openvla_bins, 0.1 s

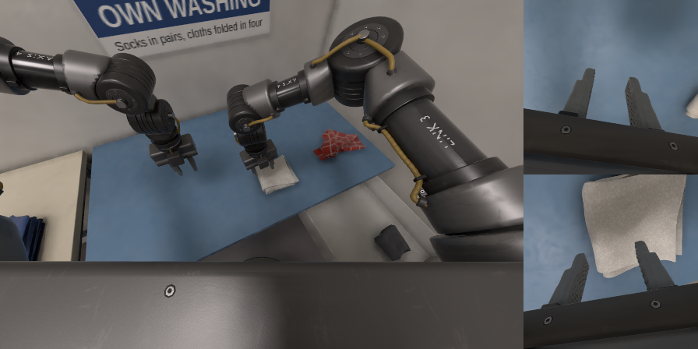R 6 -19 646, 17 47 87, 91 -41 5, 56. L -243 -17 568, 1 54 84, 92 -33 20, 37. Base. Head 0 57. Camera 1416, 0 -54 -84

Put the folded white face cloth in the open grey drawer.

128 128 128 128 128 128 129 128 128 128 128 128 128 86 128 128 128 128 128
